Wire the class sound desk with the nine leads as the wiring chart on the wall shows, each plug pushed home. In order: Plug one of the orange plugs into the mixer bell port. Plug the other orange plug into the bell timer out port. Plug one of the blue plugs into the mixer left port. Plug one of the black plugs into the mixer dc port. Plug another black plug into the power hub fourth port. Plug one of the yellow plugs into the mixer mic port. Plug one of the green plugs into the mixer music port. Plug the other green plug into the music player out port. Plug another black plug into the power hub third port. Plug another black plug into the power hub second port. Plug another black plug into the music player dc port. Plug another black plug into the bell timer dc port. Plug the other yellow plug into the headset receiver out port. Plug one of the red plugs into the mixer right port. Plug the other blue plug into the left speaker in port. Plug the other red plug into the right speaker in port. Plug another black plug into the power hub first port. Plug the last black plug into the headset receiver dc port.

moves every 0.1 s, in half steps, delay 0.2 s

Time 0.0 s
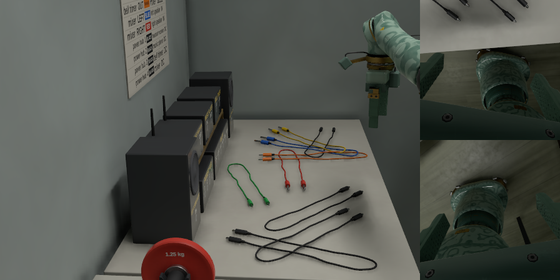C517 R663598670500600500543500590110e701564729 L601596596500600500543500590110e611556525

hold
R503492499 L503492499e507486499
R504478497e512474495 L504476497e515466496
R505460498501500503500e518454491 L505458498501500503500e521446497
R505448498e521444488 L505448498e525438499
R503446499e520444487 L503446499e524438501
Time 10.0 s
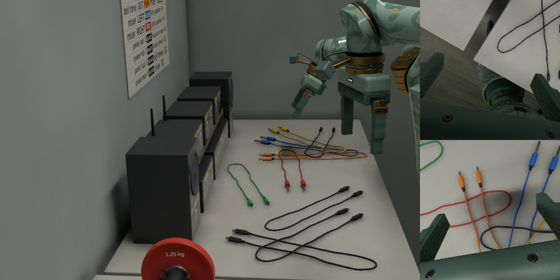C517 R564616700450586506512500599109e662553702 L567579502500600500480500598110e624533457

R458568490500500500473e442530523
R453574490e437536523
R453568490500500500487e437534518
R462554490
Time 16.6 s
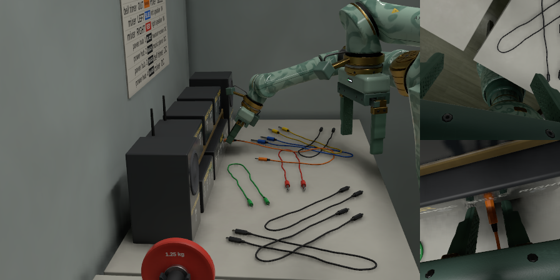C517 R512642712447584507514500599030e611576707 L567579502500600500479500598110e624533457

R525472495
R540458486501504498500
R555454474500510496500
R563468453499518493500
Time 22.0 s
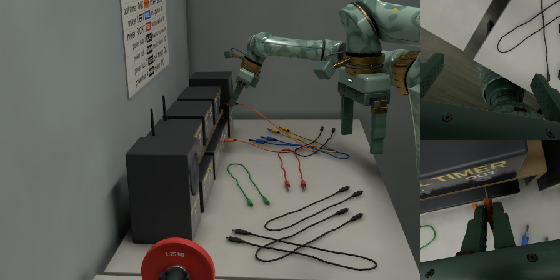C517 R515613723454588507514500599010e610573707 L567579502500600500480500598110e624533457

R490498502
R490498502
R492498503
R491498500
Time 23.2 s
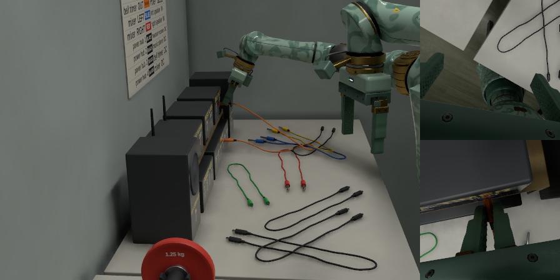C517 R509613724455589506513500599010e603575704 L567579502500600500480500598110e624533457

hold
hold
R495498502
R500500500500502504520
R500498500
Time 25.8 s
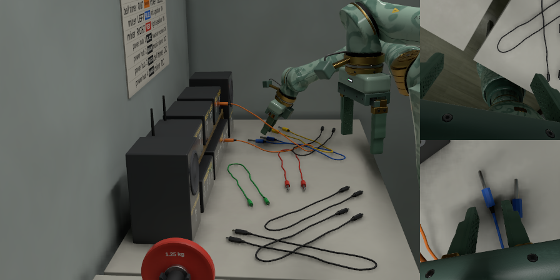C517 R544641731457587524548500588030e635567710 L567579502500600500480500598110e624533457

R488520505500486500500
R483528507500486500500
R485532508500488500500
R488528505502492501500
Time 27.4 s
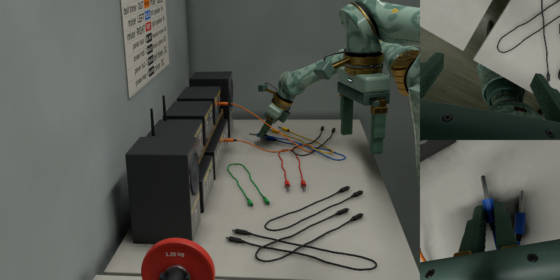C517 R541643733454586520538499593012e631568710 L567579502500600500480500598110e624533458

R551422456498496499500e568470489
R524448425498492499500e538480492
R493474398500488500500e501490498
R476486387500488500500e479498503
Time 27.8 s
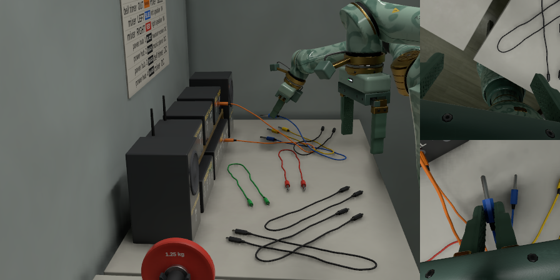C517 R551625725453586519536500593012e646563709 L567579502500600500480500598110e624533458

R473490384498486499500e464504505
R470490385498486499500e453510505
R467492387500488500500e441514506
R460504391500488500500e427522504
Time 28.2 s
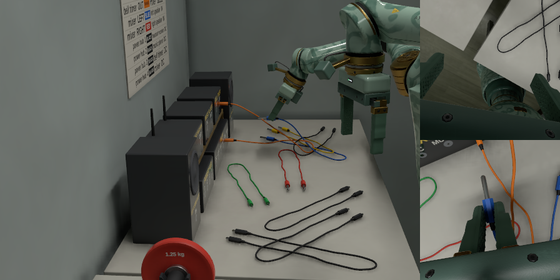C517 R545622701452586514527500596012e643562709 L567579502500600500480500598110e624533458

R451518395498488499500e412536501
R441536413498488499500
R432550430499490502500
R432564453
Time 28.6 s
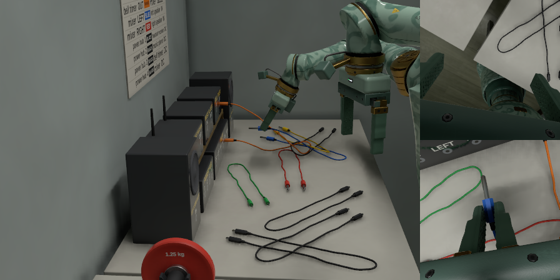C517 R535624677451587509518500598012e627567710 L567579502500600500480500598110e624533458

R434566472499496502500
R445554489
R462540501
R482520505502500501500
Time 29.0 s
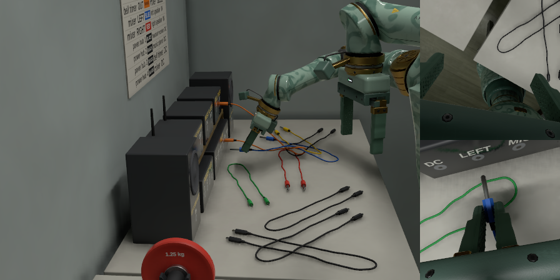C517 R521638668451587507514500599012e608577706 L567579502500600500480500598110e624533457

R496506504
hold
hold
hold
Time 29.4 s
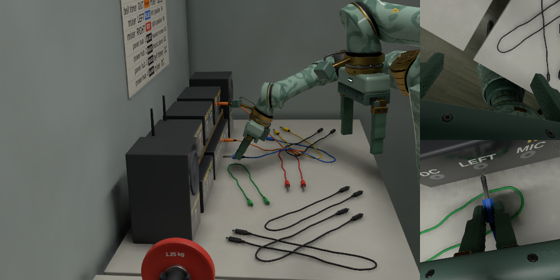C517 R517641668450586507514500599012e603580704 L567579502500600500480500598110e624533457

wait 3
R498500499
R494500499
R491502500
R489500499
R491500500
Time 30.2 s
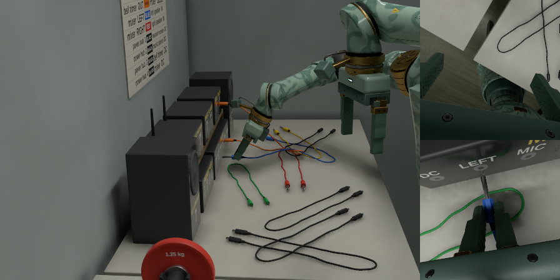C517 R516642668450587507514500599012e603580704 L567579502500600500480500598110e624533457

R490498502
R490498502
R490498502
R490500502
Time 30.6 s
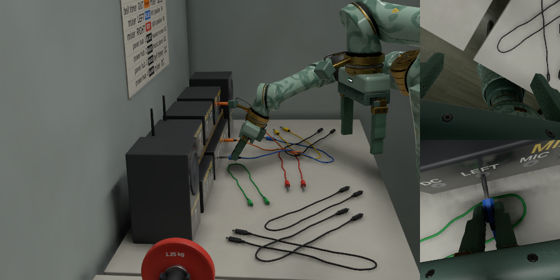C517 R513642669450587507514500599012e601581703 L567579502500600500480500598110e624533457

R490500502
R490498502
R490498502
R490500502
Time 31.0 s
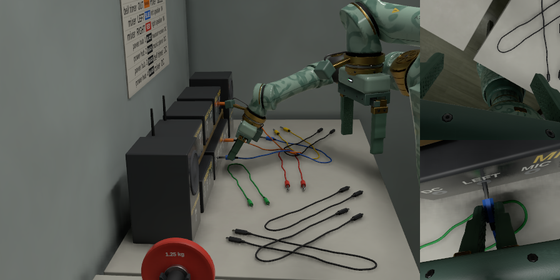C517 R511642669450587507514500599012e600582702 L567579502500600500480500598110e624533457

R487500503
R486500502
R486500502
R486500502
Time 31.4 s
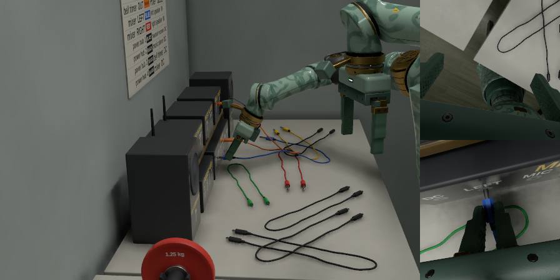C517 R509642669451587507514500599012e598583701 L567579502500600500480500598110e624533457

R483500503
R481500502
R481498502
R483498503
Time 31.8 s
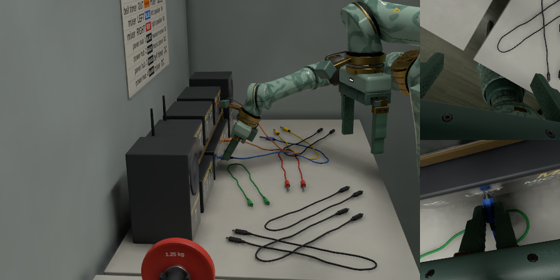C517 R507642669451587507514500599012e597583700 L567579502500600500480500598110e624533457

R486500502
hold
hold
hold
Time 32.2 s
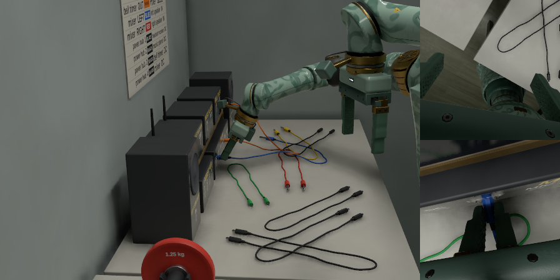C517 R506642670452587507514500599012e596584700 L568579502500600500480500598110e624533457

R493500501
R498500499500500504518
hold
R500500500
R502498501500500500500
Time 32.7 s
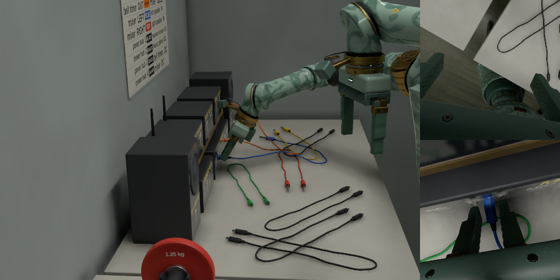C517 R506642669451587507514500599031e596584700 L567579502500600500479500598110e624533457

R504496500
R516482499
R530464502500504500500
R548448515500512500500
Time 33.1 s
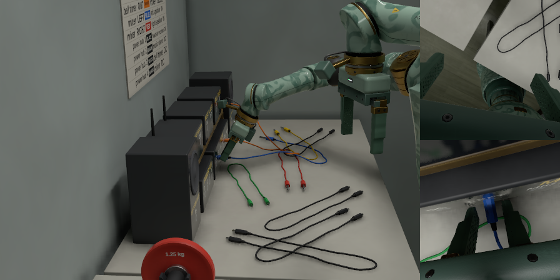C517 R506642669451587507514500599030e596584700 L567579502500600500480500598110e624533457

R564440529500522500500
R573442547500534500500
R578448563500544500500
R579458575498550499500
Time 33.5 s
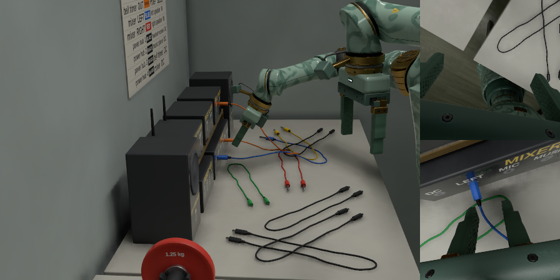C517 R518630674451586513526500597030e604578704 L567579502500600500480500598110e624533457

R578468581499556497500
R577480587501560498500
R577488592501562498500e556478508
R576496594501562498500e549482504
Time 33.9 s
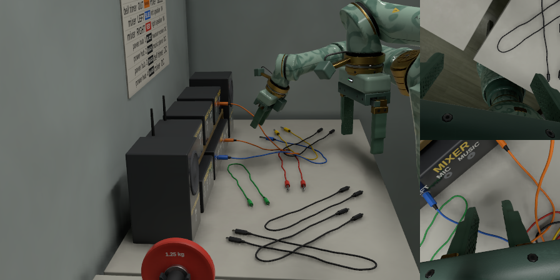C517 R535622690460586530561500579030e619570709 L567579502500600500480500598110e624533457

R576504594501562498500e544482502
R578508595500564500500e545478500
R580508591500564500500e535478497
R579510588501562498500e530482497
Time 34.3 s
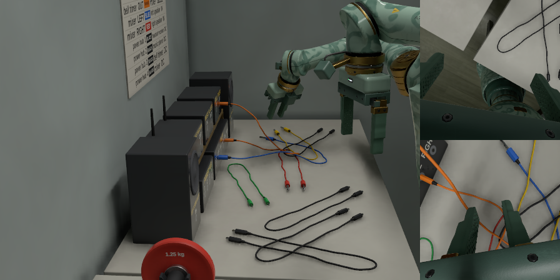C517 R551622711478586545590500543030e630566710 L567579502500600500480500598110e624533457

R580514587501562498500
R578518586500562500500
R577522583500560500500
R575530578500556500500e507496499
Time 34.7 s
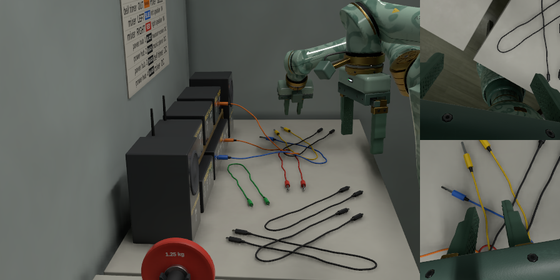C517 R568625730502587550600500497030e638561709 L567579502500600500480500598110e624533457

R576536576501554498500e504502500
R568544570500546500500e497504501
R557548560500534500500e497508501
R545544545500520500500e496512503
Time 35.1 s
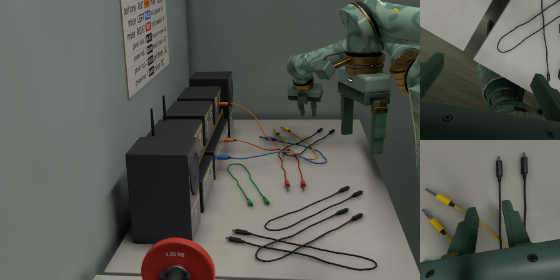C517 R585632748522587545590500456030e640560709 L567579502500600500480500598110e624533457

R528534529
R512518512
R503506504
hold
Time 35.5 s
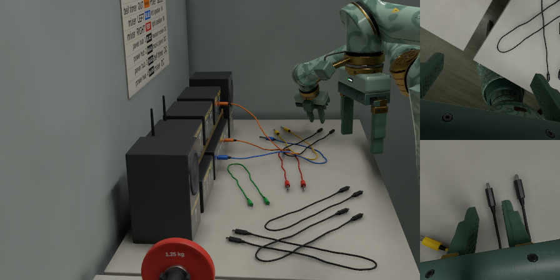C517 R593641757528587541583500445030e639562709 L567579502500600500480500598110e624533457

R500498500500500500500
R500500500
R503510504
R505520507
R509528509
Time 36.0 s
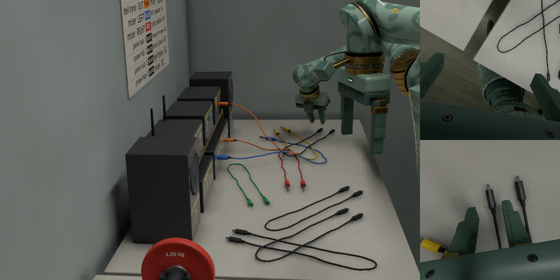C517 R593641757528587541583500445030e639562709 L567579502500600500480500598110e624533457

R510530512
R508526511
R505518507
R504510502
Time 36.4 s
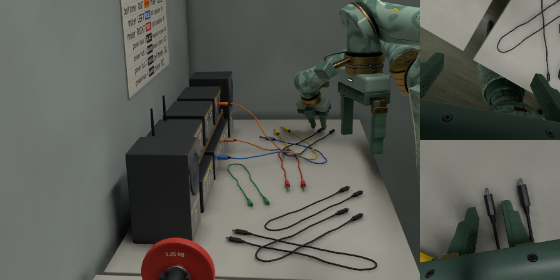C517 R595648759528587541583499445030e637563710 L567579502500600500480500598110e624533457

R502504501502500501470
R500500500
hold
hold
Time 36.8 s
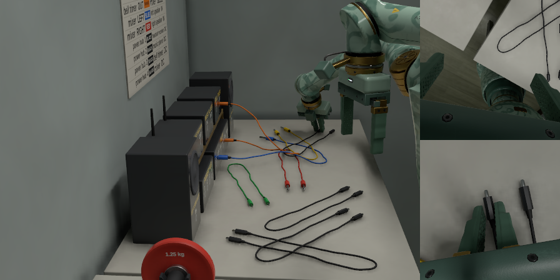C517 R595650760528586542583500445011e636564710 L567579502500600500480500598110e624533457

R501496498
R497474496
R494452490500496500500
R480432472500486500500e529484496
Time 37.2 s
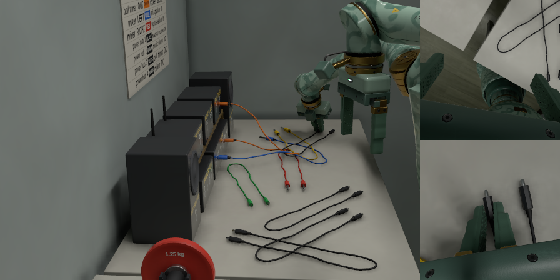C517 R595649760528586542583500445011e636564710 L567579502500600500480500598110e624533457

R468424453498478499500e530482495
R453430437498466499500e523482494
R442442424501456498500e513486495
R434452416501452498500e505492498
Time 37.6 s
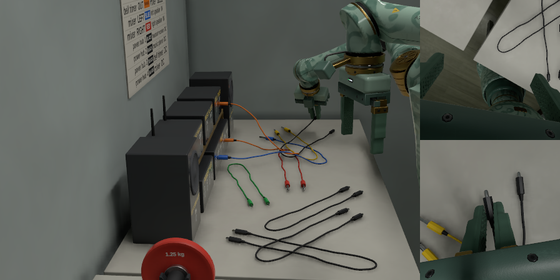C517 R589634752522587545590500456011e642560709 L567579502500600500480500598110e624533458

R434460412500450500500e496498500
R432472408500448500500e492506503
R429482404500446500500
R427490404500444500500
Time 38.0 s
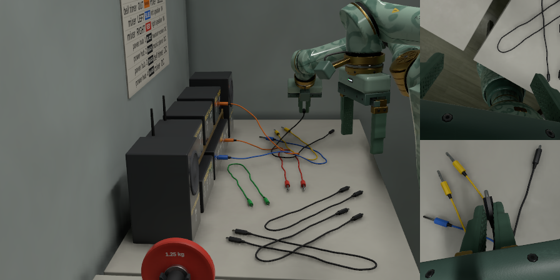C517 R575624733504586551600500492011e644558708 L567579502500600500480500598110e624533458

R427496404500444500500
R429498400499446502500
R430498398499446502500e451532505
R431498396500444500500
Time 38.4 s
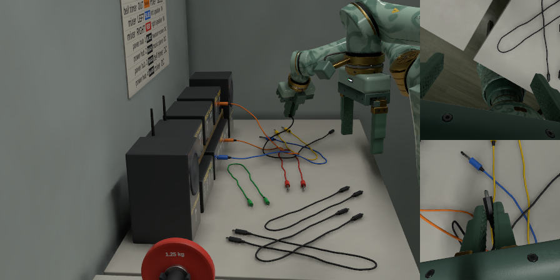C517 R560622712483586549594499533011e637561709 L567579502500600500480500598110e624533458

R431498396500444500500
R433502397499446502500
R430506398499446502500
R430516398499446502500
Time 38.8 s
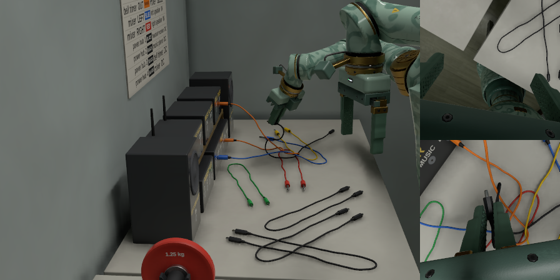C517 R544622689465586538572499569011e625567710 L567579502500600500480500598110e624533458

R432526404499446502500
R429534409499448502500
R427540417499454502500
R427550435499464502500
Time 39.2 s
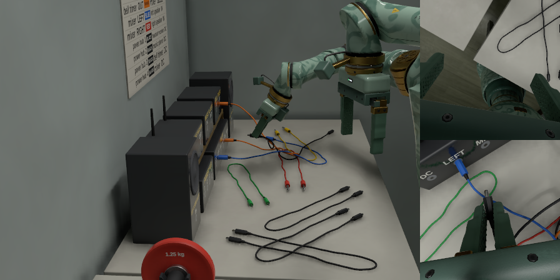C517 R529626667452585520539499592011e610575707 L567579502500600500480500598110e624533457

R427556457499474502500
R443552480499486502500
R462540499
R482520505
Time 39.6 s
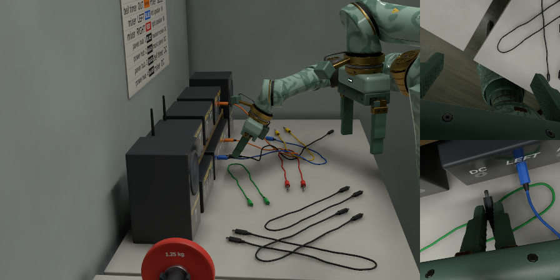C517 R513637654449585508515500599011e596585700 L567579502500600500480500598110e624533457

R496506504500500500500
hold
hold
hold
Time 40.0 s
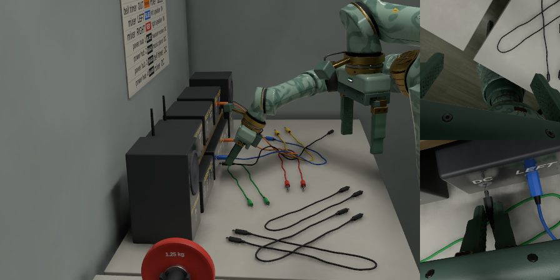C517 R509641654448585507513500599011e593588697 L567579502500600500480500598110e624533457

R499500502
R496500503
R493502501
R490500502
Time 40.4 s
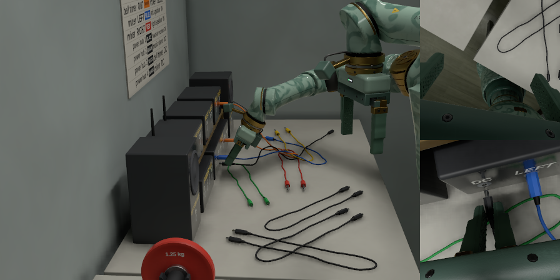C517 R509641655448585507514500599011e593588697 L567579502500600500480500598110e624533457

R490500502
R492498503e493496496
R492498503e493496496
R489500504e495498497
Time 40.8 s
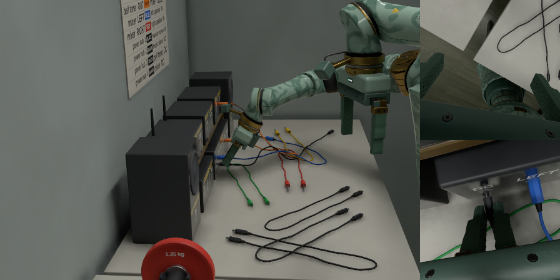C517 R507642655448585507514500599011e592588696 L567579502500600500480500598110e624533457

R487500503
R485500504
R484500505
R482500505
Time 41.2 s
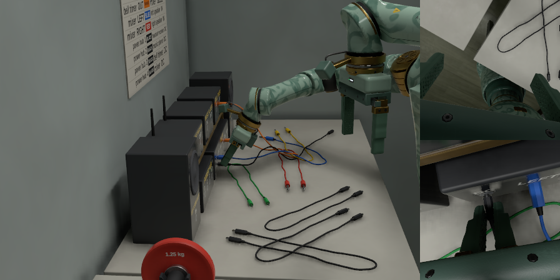C517 R506642655449586507514500599011e591588696 L567579502500600500480500598110e624533457

R482500505
hold
hold
R484500505
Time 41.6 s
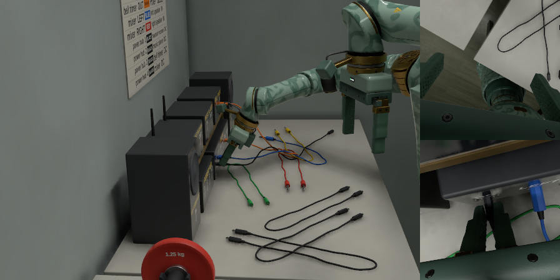C517 R505641655450586507513500599011e589588695 L568579502500600500480500598110e624533458

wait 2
R489500504
R496500503502500505519
R499500502
hold
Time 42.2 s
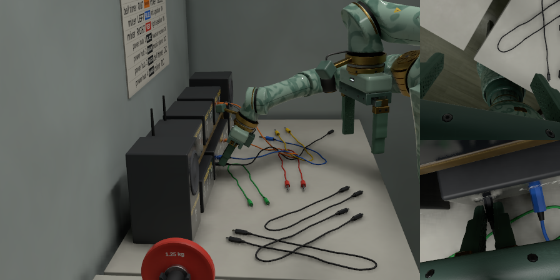C517 R505641655450586507514500599011e589588695 L567579502500600500480500598110e624533457

hold
hold
R509490500
R522472500500502500500
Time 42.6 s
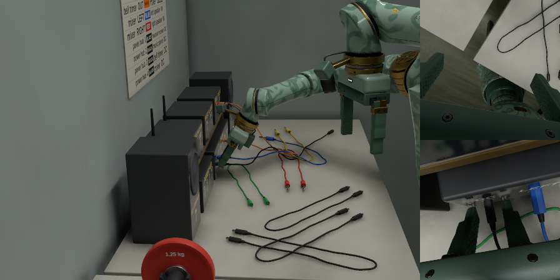C517 R504641655448585507513500599030e590588695 L567579502500600500479500598110e624533457

R540454509500508500500
R560442523500518500500
R571442542498530499500
R577450561499540497500
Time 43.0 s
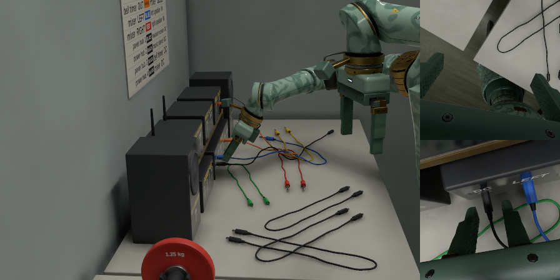C517 R509636656448585509516500599030e593585698 L567579502500600500480500598110e624533457

R580460573499548497500
R581466580499552497500
R580476587499554497500
R581484589499556497500
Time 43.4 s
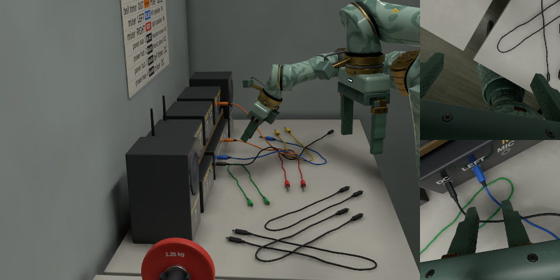C517 R525625668453586522543500590030e605577705 L567579502500600500480500598110e624533457

R581492589500558496500
R583498590499560497500
R581502589499560497500e561476508
R579504588497558496500
